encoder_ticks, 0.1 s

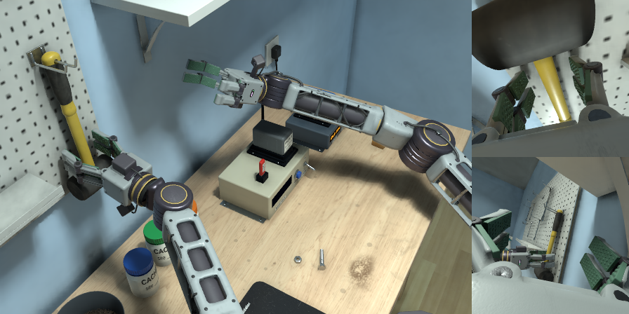R joints 112 31 -92 55 34 43 -94, 769 -90 425, 30 82 48, 94 -33 -3, 112. L joints 126 22 -117 63 -155 33 -85, 896 149 351, 99 -3 17, 3 100 0, 67. Torso joints 62. Camera 207 591 962, 44 -62 -65, -84 -54 -5
3317,2400,998,2669,2434,2535,984,112,3484,2294,712,2762,283,2422,1085,67,62

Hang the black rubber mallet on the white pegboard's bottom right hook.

3317,2400,998,2670,2434,2535,984,112,3486,2298,712,2770,283,2425,1085,67,62
